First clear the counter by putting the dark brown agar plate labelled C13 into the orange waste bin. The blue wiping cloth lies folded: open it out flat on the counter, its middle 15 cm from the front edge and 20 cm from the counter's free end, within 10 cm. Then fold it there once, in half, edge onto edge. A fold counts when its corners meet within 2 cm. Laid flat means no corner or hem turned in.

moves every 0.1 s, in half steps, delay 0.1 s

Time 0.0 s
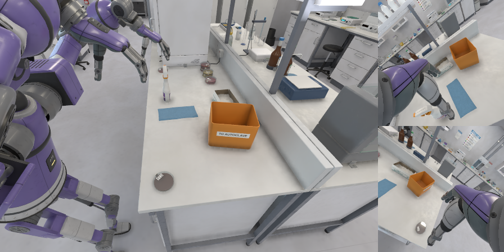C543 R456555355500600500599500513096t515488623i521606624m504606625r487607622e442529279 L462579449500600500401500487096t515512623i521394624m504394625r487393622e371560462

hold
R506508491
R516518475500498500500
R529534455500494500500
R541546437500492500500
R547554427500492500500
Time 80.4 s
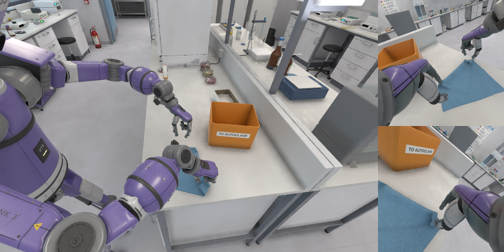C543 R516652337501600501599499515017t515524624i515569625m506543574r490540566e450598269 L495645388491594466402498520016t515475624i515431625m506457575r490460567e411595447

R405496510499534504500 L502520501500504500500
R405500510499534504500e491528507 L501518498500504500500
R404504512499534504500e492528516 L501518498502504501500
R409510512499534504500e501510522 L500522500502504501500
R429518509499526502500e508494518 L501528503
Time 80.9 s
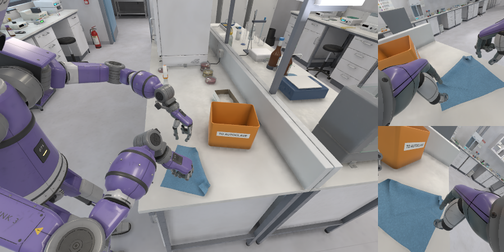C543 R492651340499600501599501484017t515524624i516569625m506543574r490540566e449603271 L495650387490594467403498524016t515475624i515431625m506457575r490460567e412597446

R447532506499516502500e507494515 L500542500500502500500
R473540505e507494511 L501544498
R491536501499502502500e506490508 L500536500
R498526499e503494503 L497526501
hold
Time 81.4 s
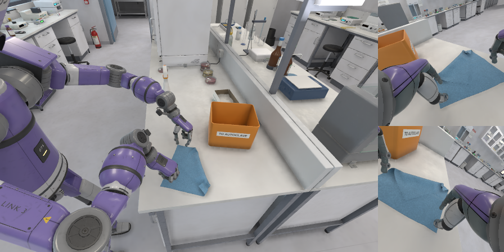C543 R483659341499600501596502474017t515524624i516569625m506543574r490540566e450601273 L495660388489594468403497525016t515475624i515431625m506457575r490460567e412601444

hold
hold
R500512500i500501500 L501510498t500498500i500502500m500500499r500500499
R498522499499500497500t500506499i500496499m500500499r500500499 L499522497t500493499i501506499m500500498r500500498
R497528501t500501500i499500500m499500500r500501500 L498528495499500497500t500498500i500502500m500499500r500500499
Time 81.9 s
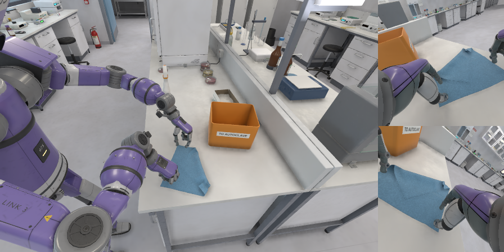C543 R483662341499600500597501474016t515525624i516569625m506543574r490540566e450602273 L495662387489594468403498525014t515473624i515432625m506457574r490460566e412602443

R497526501t500504500i500498500m500500499 L498524495t500501500i499500500
R498522499t501510498i501491499m500500498r500500498 L499520497i499498501r500500501
R500516500t500499500i500501500m500500501r500499500 L500516500
Rt500505499i500495499m500500499r500500499
Rt499493501i499504501m500500502r500500501 Li500499500
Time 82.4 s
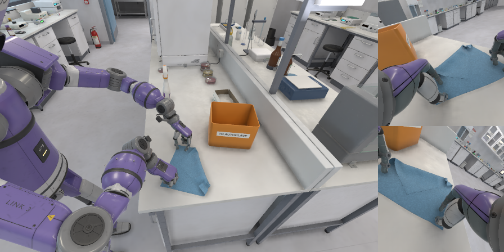C543 R482666342500600500597500474008t516531623i516565624m506543573r490540565e449604274 L495666387491594467403499525015t515474624i515433626m506456574r490460566e411604442

Rt499493501i499503501
Rt499492502i499505502
Rt499493501
R501504498t500493501i499505501
Ri499506501
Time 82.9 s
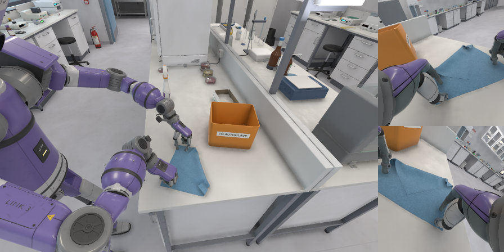C543 R482666342500600500597500474013t515526624i515565625m506543574r490540566e449604274 L495666387491594467403500525015t515474624i515433625m506456574r490460566e411604442

R501506498 Lt499500501
Rt500496501i499507501 Li499498500
hold
Li499499500
Ri499508501 Lt499501500
Rt500501501i499500501 Lt499496500i500503500
Rt500504500i500497500 Lt500494500i501505500
Rt500505500i500496500
Rt501506500i501494500 Lt499493499i500505500
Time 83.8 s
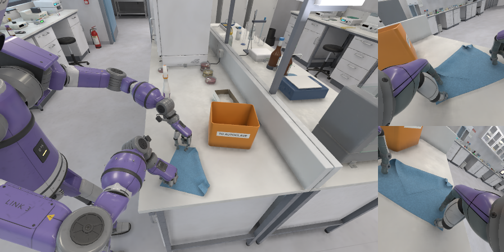C543 R482666342500600500597500474011t515528625i515565626m506543574r490540566e449604274 L495666387490594467403499525009t516470625i516435625m506456574r490460566e411604442

Rt501506500 Lt499493499i500505500
Rt500505500i500494500 Li500505500
Rt500506500i501493500 Lt499496500i500506500
R498508499t500505500i501493500 Lt500496500i501506500
Rt500506500i501493500 Li501506500
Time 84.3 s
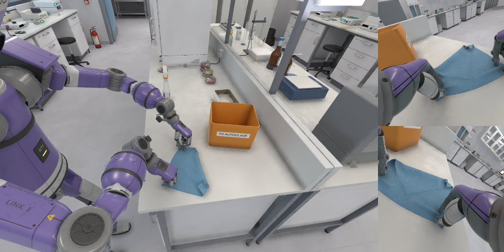C543 R483666342500600500596500474000t515536625i516558626m506543574r490540566e449604274 L495666387491594467403499525000t516463624i516442626m506456574r490460566e411604442

Rt500506500i501492499 Lt500496500i501506500
Rt500506500i501491498 Lt499496500i501506499
Rt500507500i501492498 Lt499496500i501507498
Rt500504498i501494498 Lt499494500i501507498
Rt501509496i502489496m500500498r500500499 Lt499495498
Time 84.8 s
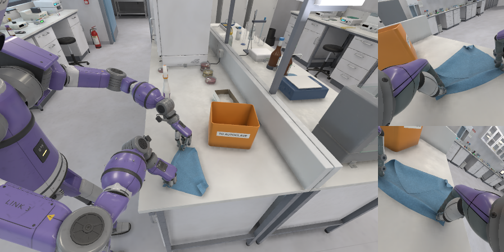C543 R482666342500600500597500474000t515541626i516555626m506543574r490540566e449604274 L495666387491594467403499525000t516460625i516445626m506456574r490460566e411604442

Rt501513494i503483494m500500497r500500497 Lt500491496i502512496m500501497r500500498
Rt501514495 Lt500486494i502517494m500500497r500500497
R499506497m500500497r500500497 L500502500t500486495m500500497
R499496497t501515495m500500497r500500497 L499494502m500500497r500500497
R501486498m500500497 L499482502m500500497r500500497
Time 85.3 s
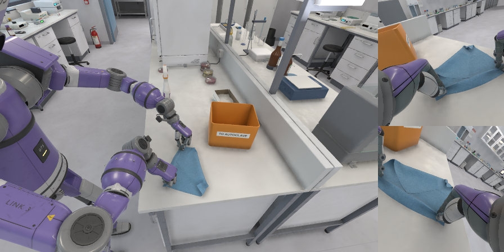C543 R482666342499600500597501474000t515539625i517553626m506543570r490540562e449604274 L495666387490594467403499525000t516461625i516447626m506456571r490460563e411604442

R504472499m500500497r500500497 L504468499m500500497
R507462498m500500497r500501497 L507464498m500500497r500500497
R510464497m500500497 L508466496m500500497
R510470497m500500497r500501498 L508470496m500500497r500499497e510482501
R504484499m500500497r500501498 L505482498m500500497
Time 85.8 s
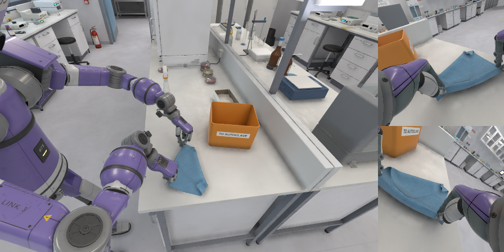C543 R484658341500600500597500474000t515539625i517553626m506543566r490541558e451600273 L496657386491594467403499525000t516461625i516447626m506456566r490459559e412600443

Rm500501498 Lm500500497r500499498
Rm500501498r500501499 Lm500499498r500499498
hold
Rm500501499 Lm500499499r500499499
R502496501500498500500 L502496501
R510478501499496497500 L505480504500496500500r500499500
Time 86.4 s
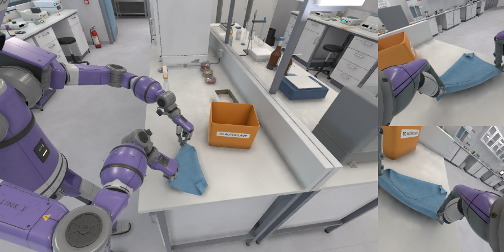C543 R484657341499600500597501474000t515539625i517553626m506545563r490543556e451599273 L496657386491594467403499525000t516461625i516447626m506455563r490458556e413599444

R521456501499494496500 L510458508499492497500
R533432503499490496500 L513432511500488494500
R541418504499486496500 L517416512498484493500
R547410506498484493500 L519410511498484493500
R547412506498484493500 L519414513498482493500
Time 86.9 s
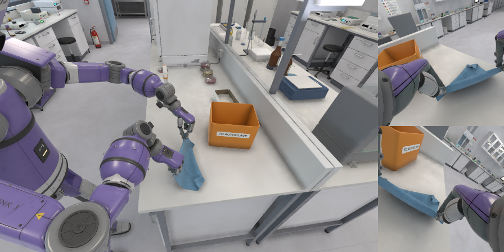C543 R492641342504600500598496483000t515539625i517553626m506545563r490543556e454589271 L500641388498594466401503515000t516461625i516447626m506455563r490457556e412593447

R550410507499482491500 L519412513499480491500
R552414510501480492500 L517416512501478492500e501466509
R554416511501478492500 L517416512501474492500e504466508
R555420511500476489500 L517420512499472491500e505472504
R557432512500476489500 L519432513499472491500
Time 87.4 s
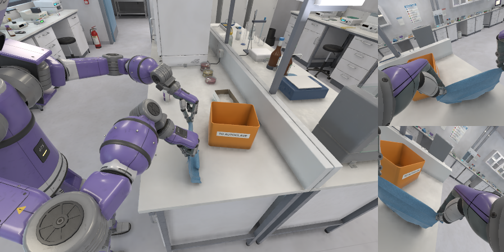C543 R506618344511599500599489501000t515539625i517553626m506545563r490543556e456577271 L505618392512593466401511495000t516461625i516447626m506455563r490457556e413585449

R557448512501478490500 L523448513501476490500
R552484510501486490500 L531482509501484492500
R546512508 L536512507500492494500
R540528508502500494500 L535528504501498496500
R530528504502500494500 L528528504502500494500
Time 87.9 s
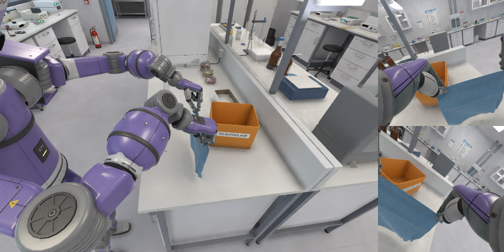C543 R520612347518598502597482513000t515539625i517553626m506545563r490543556e456575273 L513612394524592469404518480000t516461625i516447626m506455563r490457556e416586446

R515520501 L516516502
R504506499
hold
hold
hold
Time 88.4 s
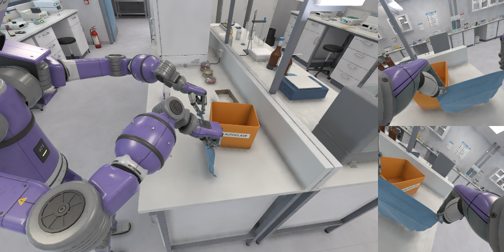C543 R523615347520598503597479513000t515539625i517553626m506545563r490543556e456577274 L516615395526592469404520480000t516461625i516447626m506455563r490457556e417587445

hold
hold
hold
hold
hold
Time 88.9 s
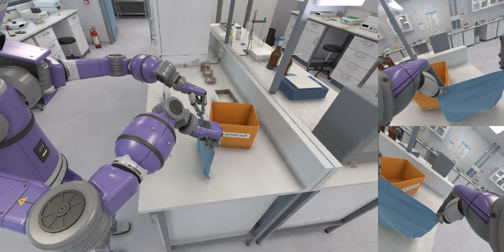C543 R523615347520598503597479513000t515539625i517553626m506545563r490543556e456577274 L516615395525592469404520480000t516461625i516447626m506455563r490457556e417587445

hold
hold
hold
hold
hold
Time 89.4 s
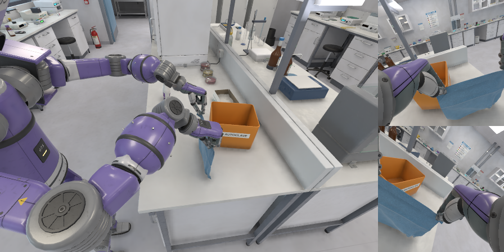C543 R523615347520598503597479513000t515539625i517553626m506545563r490543556e456577274 L516615395525592469404520480000t516461625i516447626m506455563r490457556e417587445

hold
hold
hold
hold
hold
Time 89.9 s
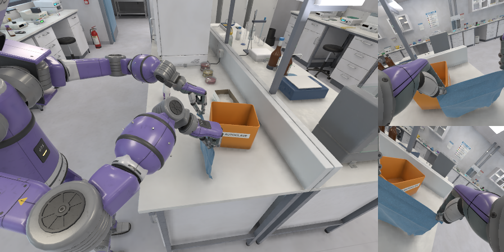C543 R523615347520598503597479513000t515539625i517553626m506545563r490543556e456577274 L516615395525592469404520480000t516461625i516447626m506455563r490457556e417587445

hold
hold
hold
hold
hold
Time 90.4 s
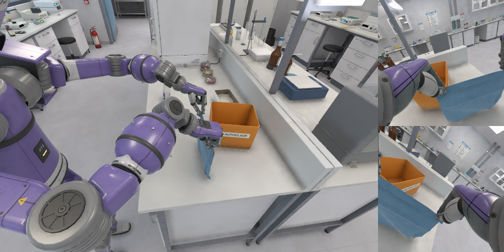C543 R523615347520598503597479513000t515539625i517553626m506545563r490543556e456577274 L516615395525592469404520480000t516461625i516447626m506455563r490457556e417587445

hold
hold
hold
hold
hold
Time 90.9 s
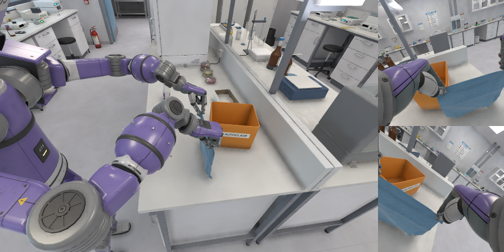C543 R523615347520598503597479513000t515539625i517553626m506545563r490543556e456577274 L516615395525592469404520480000t516461625i516448626m506455563r490457556e417587445

hold
hold
hold
hold
hold
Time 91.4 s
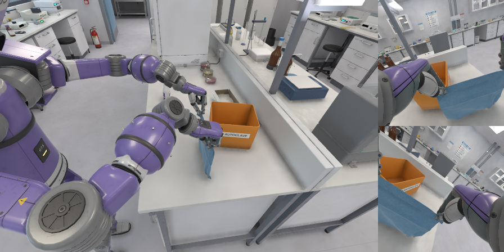C543 R523615347520598503597479513000t515539625i517553626m506545563r490543556e456577274 L516615395525592469404520480000t516461625i516448626m506455563r490457556e417587445

hold
hold
hold
hold
hold
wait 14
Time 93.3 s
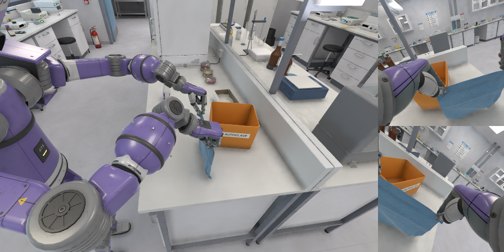C543 R523615347520598503597479513000t515539625i517553626m506545563r490543556e456577274 L516615395525592469404520480000t516461625i516447626m506455563r490457556e417587445

hold
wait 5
R484512498 L484512498
R465524496 L465526496
R454534492 L453536494
R448540492 L450540493499500502500
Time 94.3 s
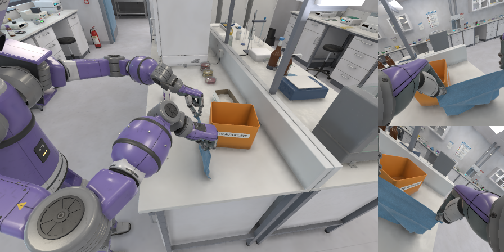C543 R517619347521598503597479513000t515539625i517553626m506545563r490543556e455579271 L510619394526592470404520480000t516461625i516447626m506455563r490457556e413589448

R444548490499500504500 L444546490499500504500e465510519
R439556491499500508500e490534481 L439554491499502508500
R436560490499500510500 L435560492499504510500
R431566490498500512500 L431568490499504510500
R433562491499500510500 L431564490499504510500
